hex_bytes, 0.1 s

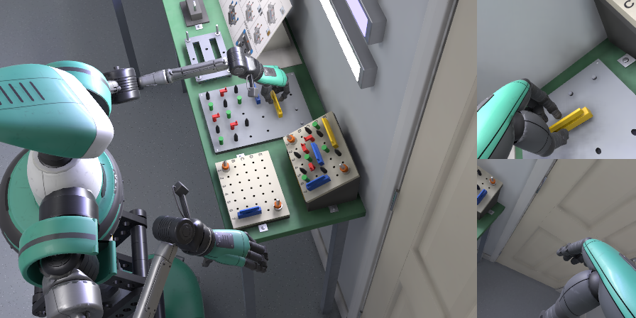R -69 1312 603, 0 100 0, 99 0 14, 96, tips 15 -12 123, 21 106 124, 4 106 125, -13 107 122, -28 104 102. L 42 1619 1266, 3 100 1, -97 3 -25, 8, tips 15 -30 124, 16 -62 125, 6 -44 75, -10 -40 66, -21 -39 60. Base. Camera 1652, -4 84 55, 100 4 0

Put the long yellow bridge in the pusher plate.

8008008008008008000008008008008008008008008008008008008008008008007FC80282A800800800F8B8007F380080080D800800800800800800800800800800800800800
